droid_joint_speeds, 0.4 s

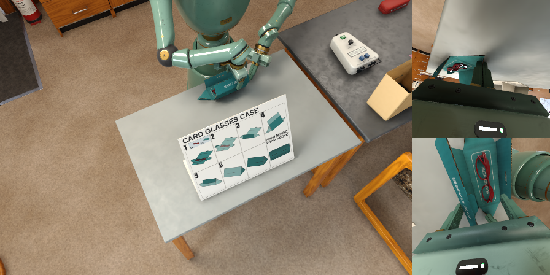R joints 52 23 -61 100 110 -136 24, 406 -99 88, -17 0 -99, -99 -1 17, 84. L joints 19 26 -53 109 45 -61 11, 386 1 17, 34 -59 -73, 87 50 0, 0. Torso joints 324. Base. Camera 1178 -553 1201, -45 17 -88, 45 89 -6

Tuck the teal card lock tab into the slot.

[0.00, 0.08, -0.09, 0.21, 0.05, 0.02, 0.16, 0.24, 0.00, 0.00, 0.00, 0.00, 0.00, 0.00, 0.00, 1.00, 0.000, 0.000, 0.000, 0.000]
